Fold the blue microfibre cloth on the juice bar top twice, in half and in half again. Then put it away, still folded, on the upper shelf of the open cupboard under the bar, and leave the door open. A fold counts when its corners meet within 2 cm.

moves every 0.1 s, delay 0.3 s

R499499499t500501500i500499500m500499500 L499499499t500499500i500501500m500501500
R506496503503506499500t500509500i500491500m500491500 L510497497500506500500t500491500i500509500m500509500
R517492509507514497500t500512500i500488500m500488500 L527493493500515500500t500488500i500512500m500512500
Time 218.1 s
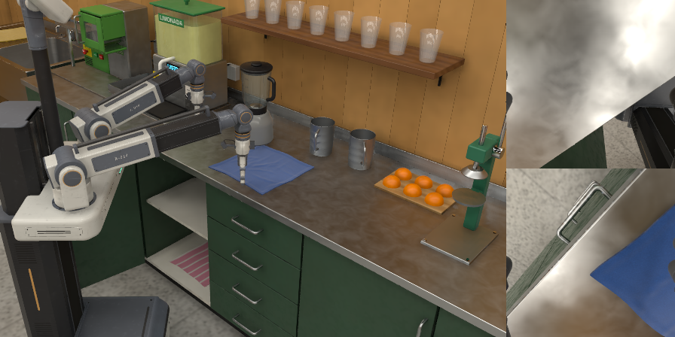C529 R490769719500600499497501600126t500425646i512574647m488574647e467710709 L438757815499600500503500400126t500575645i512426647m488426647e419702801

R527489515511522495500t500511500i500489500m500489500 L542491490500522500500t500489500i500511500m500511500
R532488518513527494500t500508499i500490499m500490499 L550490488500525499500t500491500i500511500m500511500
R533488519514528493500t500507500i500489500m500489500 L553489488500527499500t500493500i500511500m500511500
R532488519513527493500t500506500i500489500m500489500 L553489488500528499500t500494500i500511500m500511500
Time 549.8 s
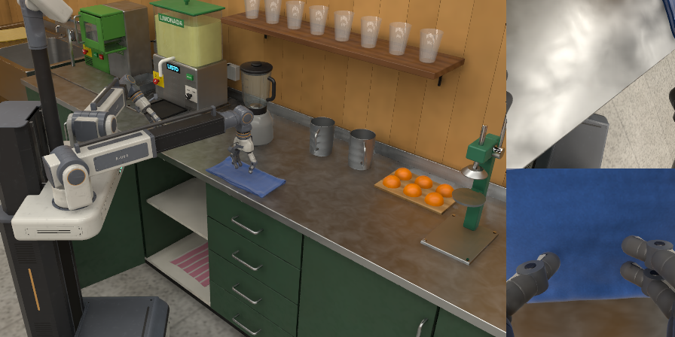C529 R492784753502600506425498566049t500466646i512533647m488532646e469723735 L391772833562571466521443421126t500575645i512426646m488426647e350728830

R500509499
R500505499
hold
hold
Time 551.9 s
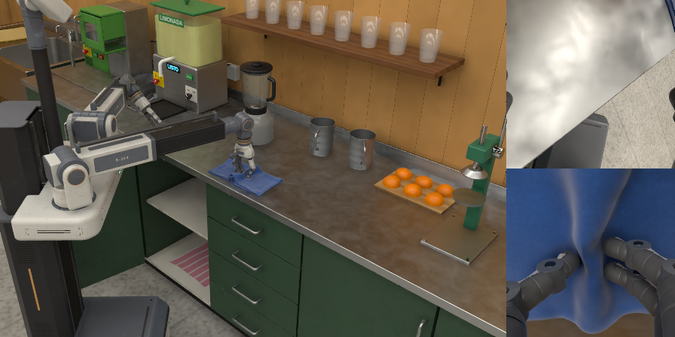C529 R492790754503600506425498566017t500483646i512517647m488518646e469728735 L391772833562571466521443421126t500575645i512426646m488426647e350728830

R500501499t500506499i500493499m500495500
Rt500506499i500493499m500494499
Rt500501499i500493499m500494499
Ri500498499m500494499
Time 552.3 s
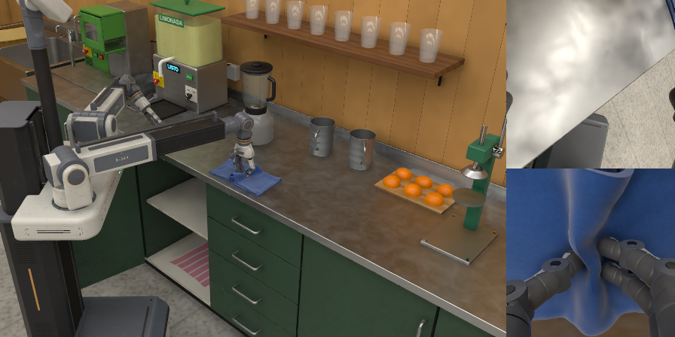C529 R492790754503600506425498566010t500487646i512513647m488515647e469728736 L390772833562571466521443421126t500575645i512426646m488426647e350728830

R500498499m500494500
R499485498m500494500
R498470496t500501499m500494499
R497458496t500501500m500492499
R496454496m500492499
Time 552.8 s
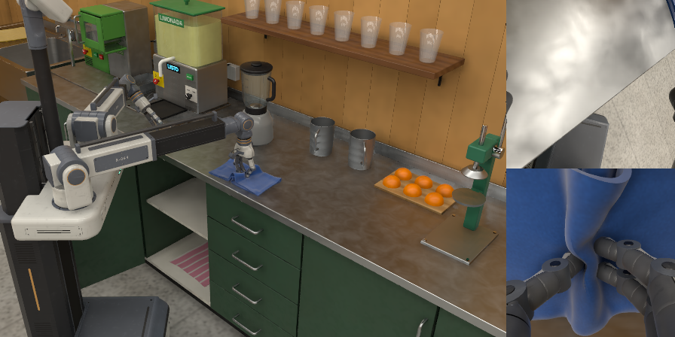C529 R492790754502600506425498566008t500486646i512511647m488511647e469728736 L390772833562571466521443421126t500575645i512426646m488426647e350728830

R492453496t500501500
R486455496500498500500t500507497i500495498m500494497
R476457498498490500500t500516493i500488495m500488493
R466459499496483501500t500524488i500483492m500482490
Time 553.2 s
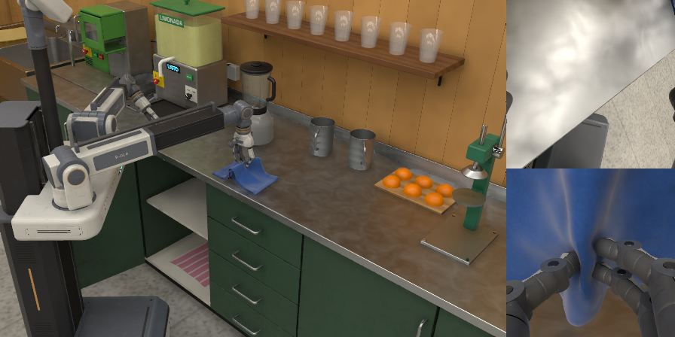C529 R491772752503600506425498566007t500484647i512511647m488506648e467711734 L391772833562571466521443421126t500575645i512426646m488426647e350728830

R458464501496479501500t500524488i500483493m500481490
R454470502496478501500
R450480504497476501500
R448488506499475501500i500487493
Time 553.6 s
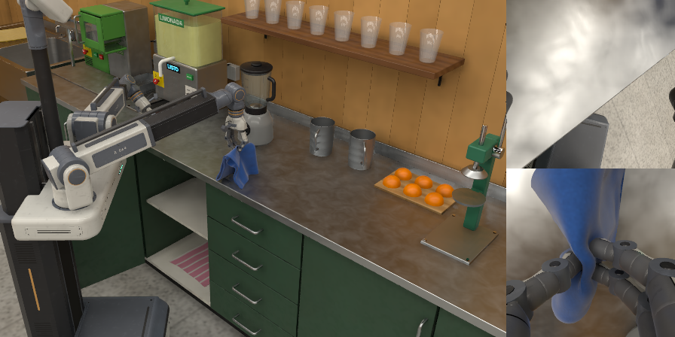C529 R479754752502600503415500553001t500487645i512506645m488505647e456696735 L391772833562571466521443421126t500575645i512426646m488426647e350728830

R446495508500474500500i500487493
R445499509500474500500
R445501510500474500500
R446501510500473500500
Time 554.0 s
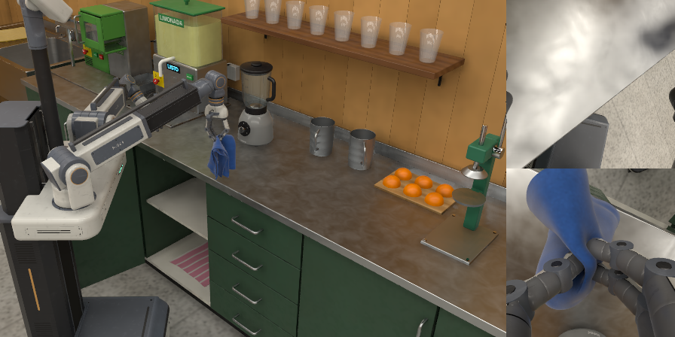C529 R458747754500600501402500520000t500488645i512504645m488504647e436692738 L391772833562571466521443421126t500575645i512426646m488426647e350728830

R446502510500473500500
R447503511500474501500
R448506514500476501500
R450510516500478500500
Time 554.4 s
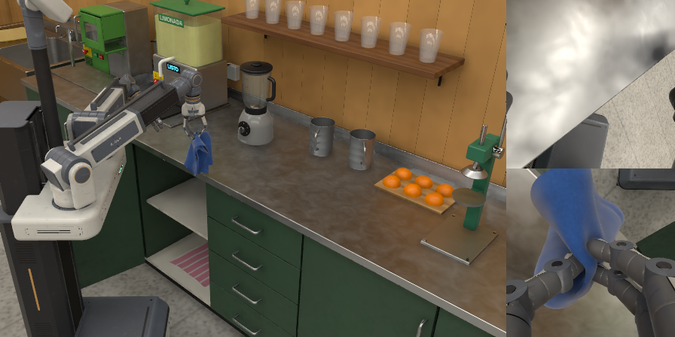C529 R435748759501600500402501481000t500488645i512504645m488504647e416694740 L391772833562571466521443421126t500575645i512426646m488426647e350728830

R455512517500481500500
R460512515500483501500
R470509512500487501500
R479506508501491500500
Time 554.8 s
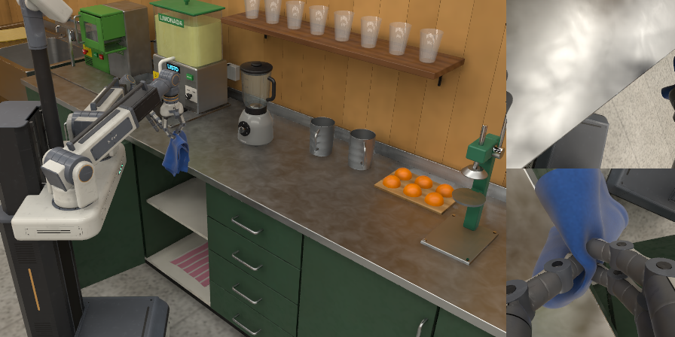C529 R413752765501600500414501449000t500488645i512504645m488504647e398698745 L390772833562571466521443421126t500575645i512426646m488426647e350728830

R489502503
hold
R500499499500500501500
hold
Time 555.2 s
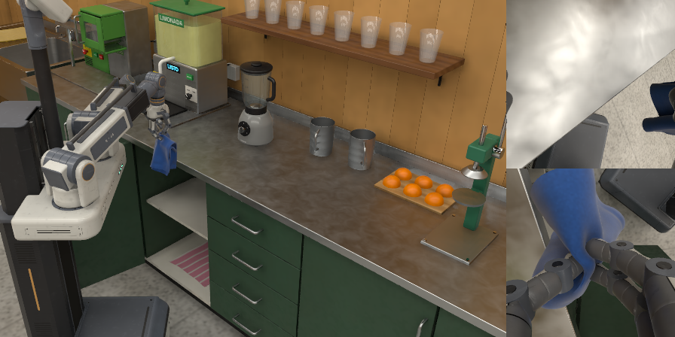C529 R401756770501600500424501435000t500488645i512504645m488503647e390700748 L390772833562571466521443421126t500575645i512426646m488426647e350728830

hold
hold
hold
hold
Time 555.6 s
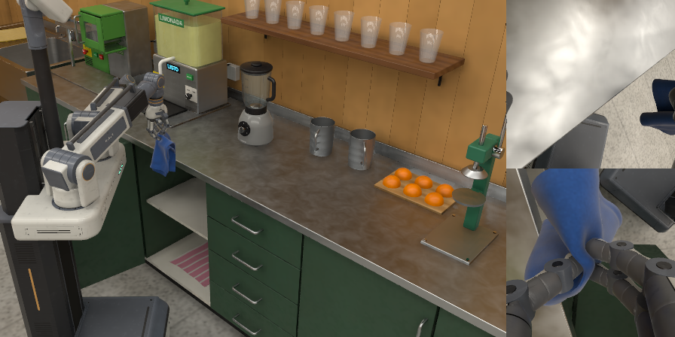C529 R401756770500600500424500435000t500488645i512504645m488503647e390700748 L390772833562571466521443421126t500575645i512426646m488426647e350728830

hold
hold
hold
hold
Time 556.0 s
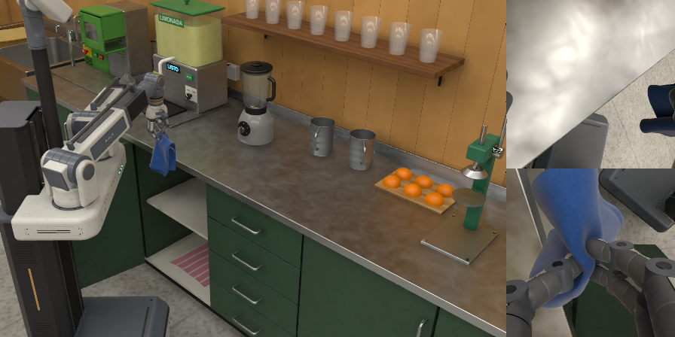C529 R401756770500600500424500435000t500488645i512504645m488503647e390700748 L390772833562571466521443421126t500575645i512426646m488426647e350728830

R500514498501499499500
R500531498502499498500
R500540498502499498500
R501541500503500497500
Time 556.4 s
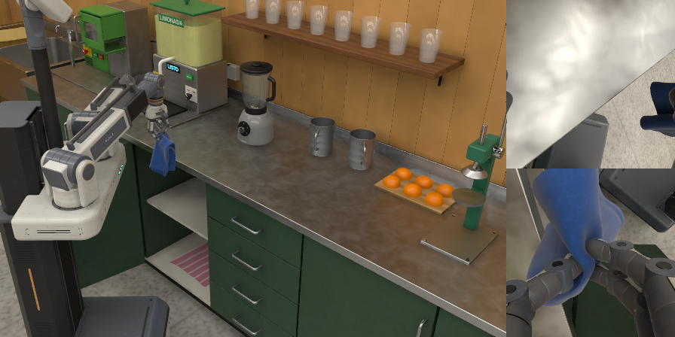C529 R401756770500600501424500435000t500488645i512504645m488503647e390702747 L390772833562571466521443421126t500575645i512426646m488426647e350728830

R506538505505500496500
R512531511507500494500
R520520518509500491500
R524511523511500489500
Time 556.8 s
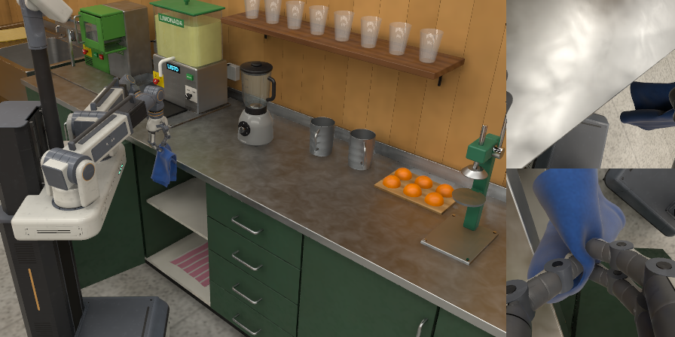C529 R402774771504600504425505434000t500488645i512504645m488503647e389717745 L390772833562571466521443421126t500575645i512426646m488426647e350728830

R527505525512500488500
R528503526512500488500
R527502526511500490500
R526502525509500491500
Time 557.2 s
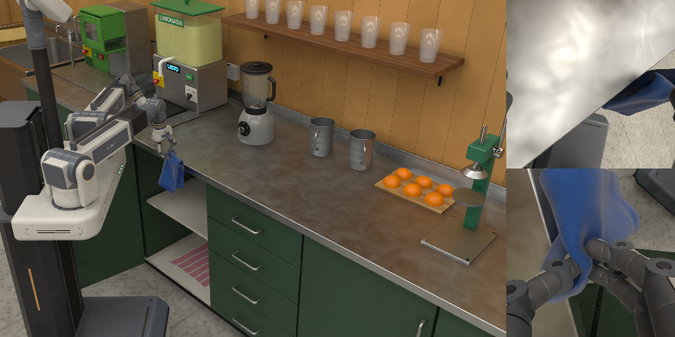C529 R411782780516597517427524436000t500488645i512504645m488503647e390724746 L390772833562571466521443421126t500575645i512426646m488426647e350728830

R526501524
R525500525
R525501526501500500500
R525501525
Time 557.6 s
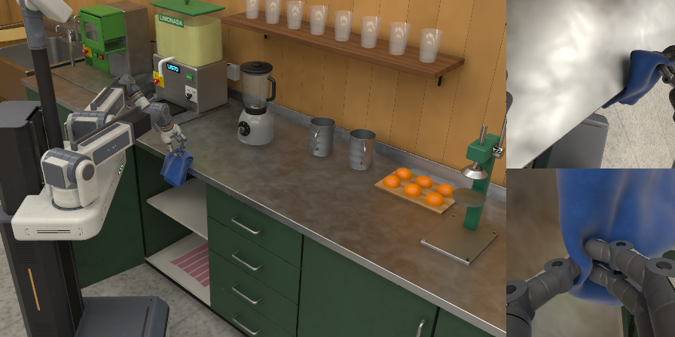C529 R421783790528592529431540440000t500488645i512504644m488503647e392727749 L390772833562571466521443421126t500575645i512426646m488426647e350728830

R525500524500500501500
R525500524499500501500
R523501523
R520501520499500501500
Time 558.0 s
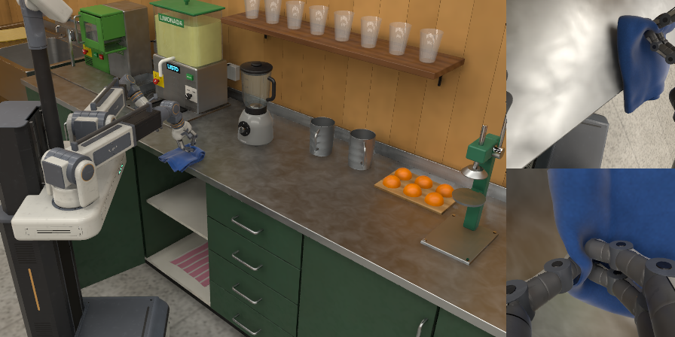C529 R433784803529591530431542441000t500488645i512504644m488503647e405728763 L390772833562571466521443421126t500575645i512426646m488426647e350728830

R516502516497500502500
R513502513496500503500
R511503511495500504500
R510502509496500503500
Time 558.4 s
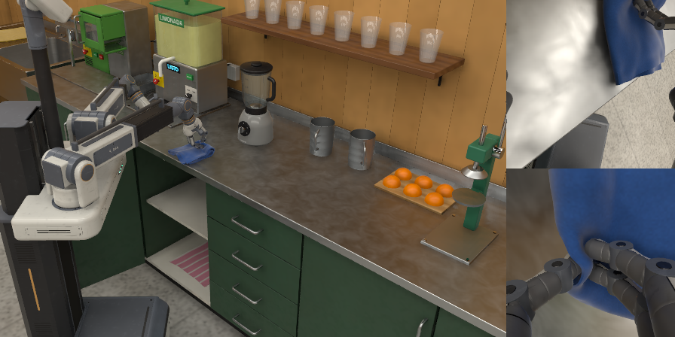C529 R442785811527592528430539440000t500488645i512504644m488503647e412728771 L390772833562571466521443421126t500575645i512426646m488426647e350728829

R506501506498500502500
hold
hold
hold
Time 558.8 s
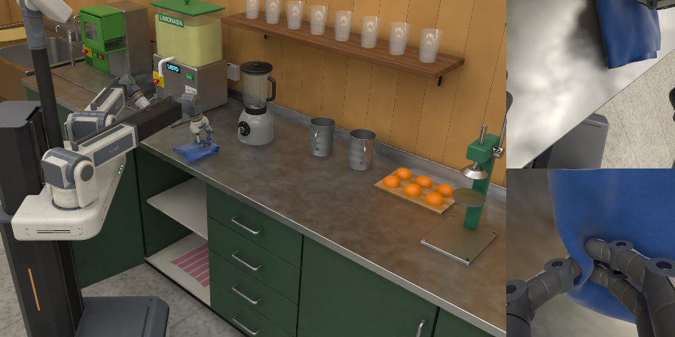C529 R447787817522595522428531438000t500488645i512504644m488503647e421728782 L390772833562571466521443421126t500575645i512426646m488426647e350728829

R501497501502499500500t500518491i500491496m500487493
R503494502503499499500t500502497i500506500m500504498
R504491503503500498500t500484500i500523502m500520500
R503490503502500497500t500478501i500523502m500526500
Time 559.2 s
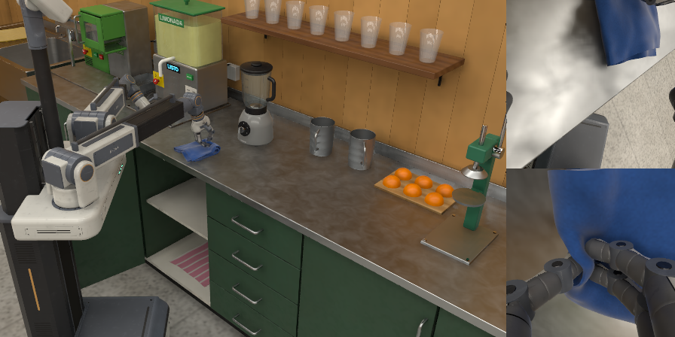C529 R447787817522595522428531438000t500488645i512504644m488503647e421728782 L390772833562571466521443421126t500575645i512426646m488426647e350728829

R503490503503500498500t500476501i500527502m500527500
R502489502503500500500t500487500i500522500m500517500
R500482496500500501500t500496500i500514500m500508500
R495476488497500501500i500504500
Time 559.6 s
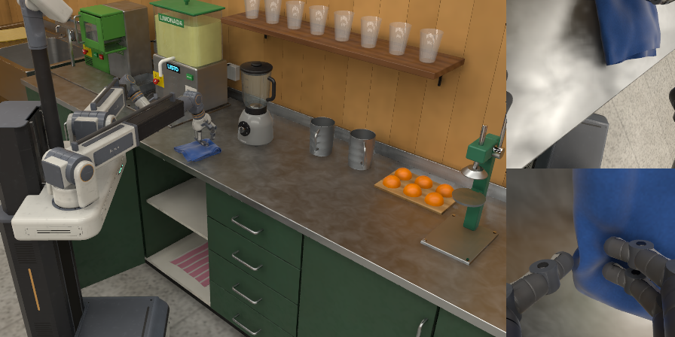C529 R449783819524594525429535438031t500473645i512522646m488521646e421726781 L391772833562571466521443421126t500575645i512426646m488426647e350728829

R489476480496500501500i500497500
R484480475496500501500
R479490469497499500500i500496500
R475499464499498499500i500498500
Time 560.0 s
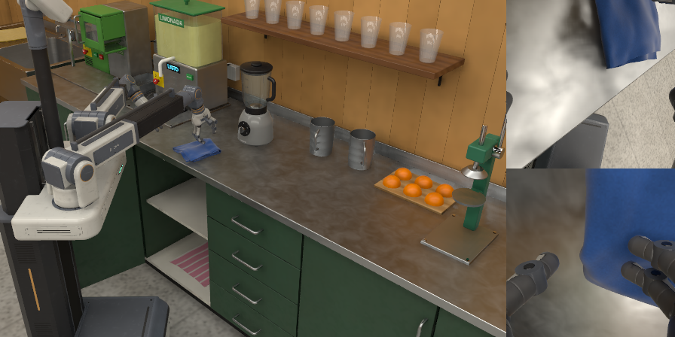C529 R447775815523594524429533438052t500465645i512537646m488533646e420718778 L391772833562571466521443421126t500575645i512426646m488426647e350728829

R472505460500498499500
R472506460500498499500
R472507461500498500500
R472507462500498500500
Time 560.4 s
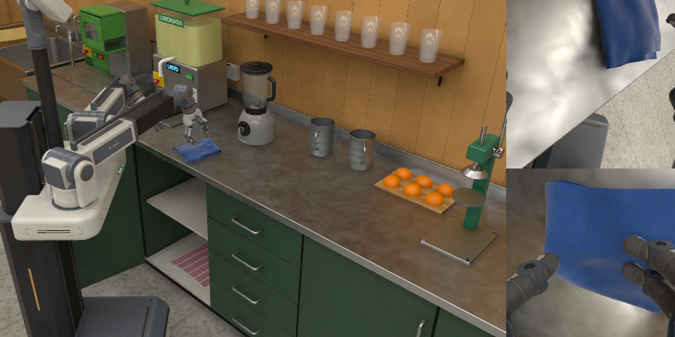C529 R437773801523595523430532436051t500466645i512533646m488533646e410717765 L391772833562571466521443421126t500575645i512426646m488426647e350728829

R472506461500498499500
R473506461500498499500
R475506464500498499500
R478506469
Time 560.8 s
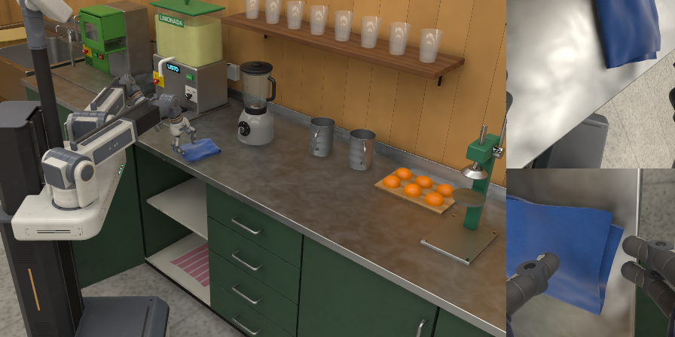C529 R427776786523594524433533434051t500466645i512533646m488533646e401719752 L391772833562571466521443421126t500575645i512426646m488426647e350728830

R483504476500499500500
R488502483500499500500
R494501491
R498500497
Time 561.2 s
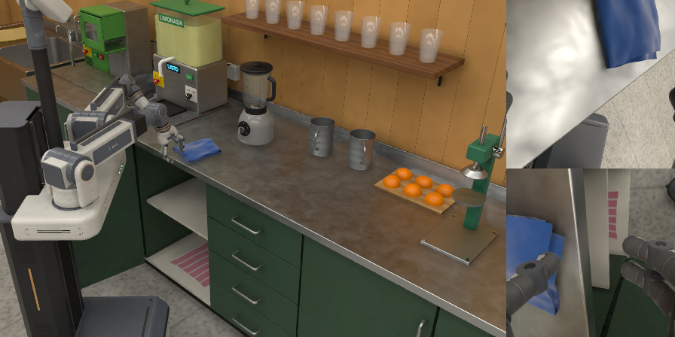C529 R416779771524594525435535433051t500466645i512533646m488533646e389723734 L390772833562571466521443421126t500575645i512426646m488426647e350728830

hold
hold
R502497499502509510500t500496500i500504500m500504500
R504496498505518520500t500490500i500510500m500510500
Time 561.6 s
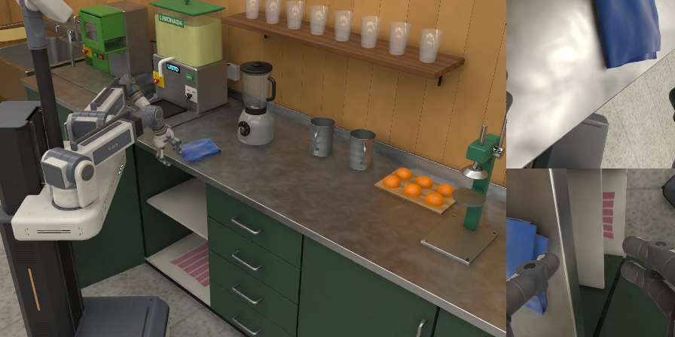C529 R414780769524594525435535432051t500466645i512533646m488533646e387723732 L390772833562571466521443421126t500575645i512426646m488426647e350728830

R508495497507521524500i500509500
R509495496507521524500
R511494496506521524500
R511493496506522525500
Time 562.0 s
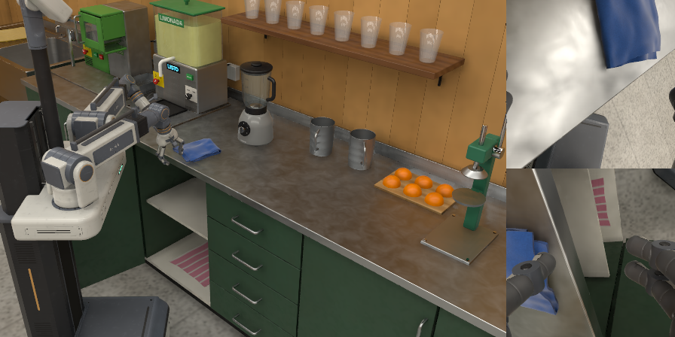C529 R416779769508596527416521449065t500458646i512540647m488540646e397721731 L390772833562571466521443421126t500575645i512426646m488426647e350728830

R511493496507522525500
R511494495507522524500
R510496495507521524500
R508498495507521524500
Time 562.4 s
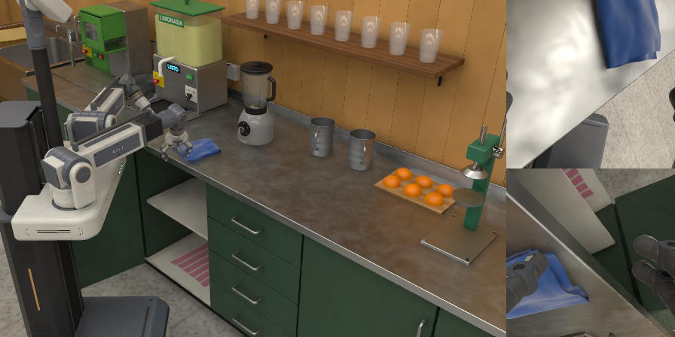C529 R420776768484591537402491480070t500456645i512542646m488543646e412722726 L390772833562571466521443421126t500575645i512426646m488426647e350728830

R506502494507524526500
R505507493508526529500
R504511493508527530500
R503514493508527530500
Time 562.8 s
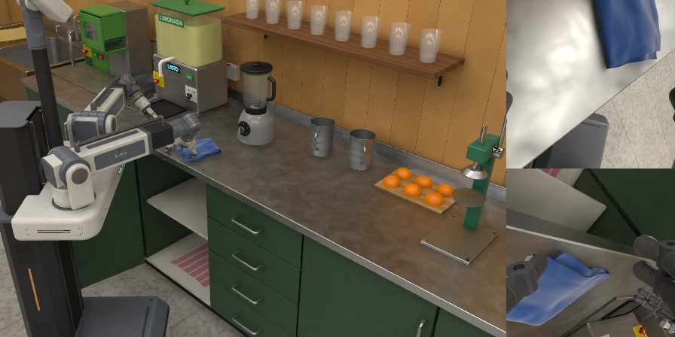C529 R423776767470580552408462505070t500456645i512542646m488543646e421725720 L391772833562571466521443421126t500575645i512426646m488426647e350728830

R502516493508527530500
R502516493509527530500
R501513494509527530500
R501509495507525528500
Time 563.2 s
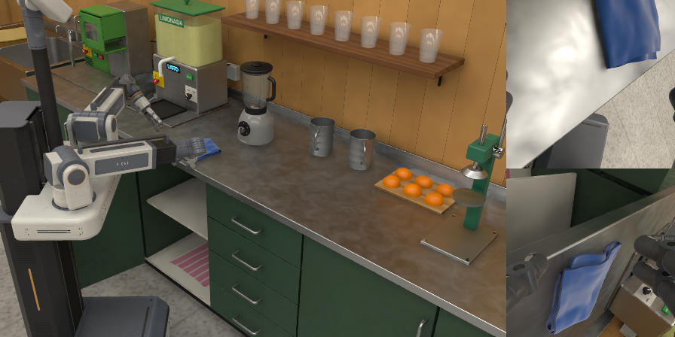C529 R424781764465554576447421532070t500456645i512542646m488543646e424743705 L391772833562571466521443421126t500575645i512426646m488426647e350728830

R500505497504515517500
R500501499502506506500
hold
hold
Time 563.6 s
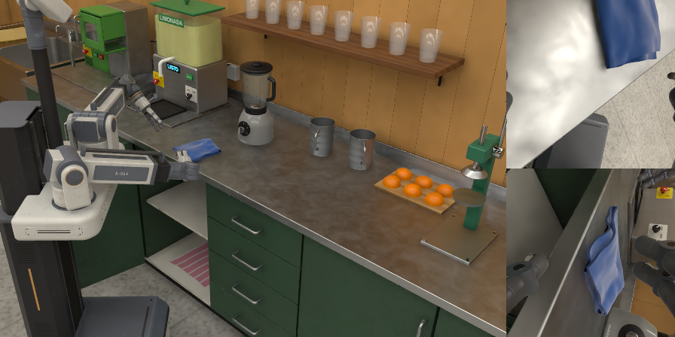C529 R425786763476536590490407534070t500456645i512542646m488543646e420754697 L391772833562571466521443421126t500575645i512426646m488426647e350728830

R501499497500497499500 L503499498503504500500t500496500i500505500m500504500
R503499495500495499500 L507499496507509500500t500488500i500513500m500512500
R506499493500495500500 L512498494513516500500t500488500
R507499490500495500500 L517498492517522500500t500490500i500511500m500510500
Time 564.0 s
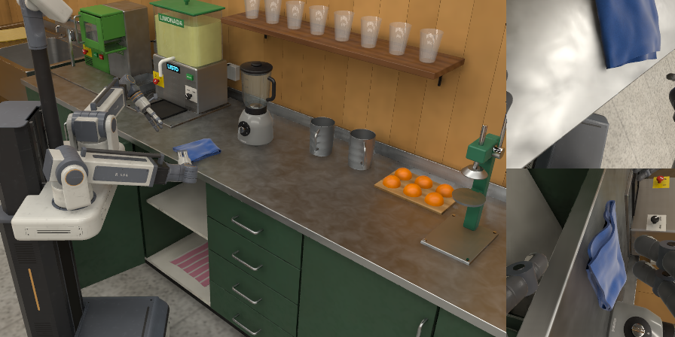C529 R425786763476534591492406533070t500456645i512542646m488543646e419756696 L391772833561571465520444419126t500574646i512427647m488427647e351728830

R509499487500495500500 L521498490520529500500t500493500i500504500m500509500
R511499485500495499500 L524498488522535500500t500494500i500505500m500504500
R512499484500495499500 L525498486523540499500t500495500i500505500m500503500
R512499484500495500500 L526498485522543499500t500503500i500502500
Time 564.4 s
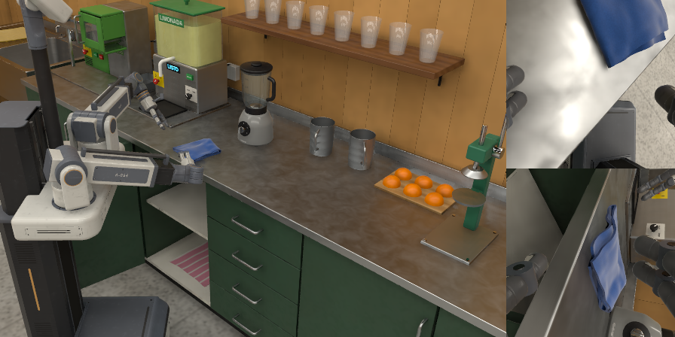C529 R428786759469534589489406532070t500456645i512542646m488543646e425756694 L397772830550579465492464407103t500561646i512441647m488440647e361724827

R512499485500495500500 L525498484519545499500t500496501i500508501m500508500
R511499485500494500500 L523498484516546499500t500499500i500501500m500503500
R510499486500494500500 L518498484513544498500t500491500i500507500m500505500
R509499488500495500500 L514499484511541498500t500500499i500498500m500498500
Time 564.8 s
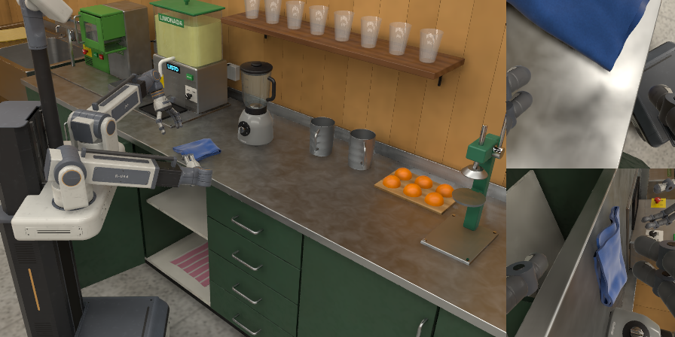C529 R433786753463534586486406532070t500456645i512542646m488543646e433757691 L408772824530590467436493423097t500559646i512445647m488444647e379719822

R506499492500495500500 L511500484509539498500t500501499
R504499495500495499500 L508501482508539499500
L507502480507541499500
R500498499500499500500 L507504477507543499500
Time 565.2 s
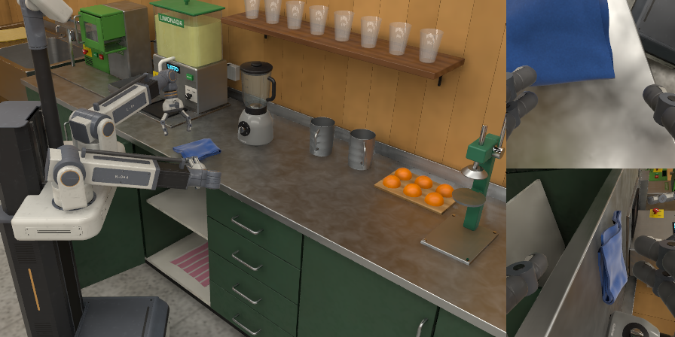C529 R437786748456534583484406530070t500456645i512542646m488543646e440757689 L414772818512595470403504475090t500554646i512447647m488446647e393717816

L506505476506545499500
R499499499 L505506476505546500500
L505506477504544501500
L505506478502541502500
